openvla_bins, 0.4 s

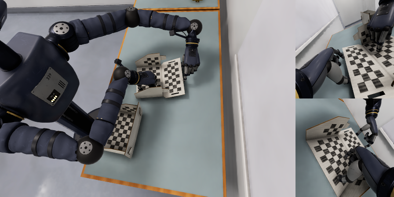R 4 -70 890, 14 46 88, 86 -50 12, 46, tips 14 4 123, 15 88 124, 6 43 74, -10 41 66, -21 39 60. L 182 -128 873, -12 65 75, -2 -76 65, 47, tips 13 -5 123, 15 -89 124, 6 -44 74, -10 -40 66, -21 -39 60. Camera 764, -14 -46 -88

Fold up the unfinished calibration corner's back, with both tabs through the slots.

128 128 128 128 128 128 83 128 128 128 128 129 128 128 128 128 128 128 128 128 128 128 118 122 113 152 105 117 128 127 128 128 128 128 128 128 128 128 128 128 128 128 128 128
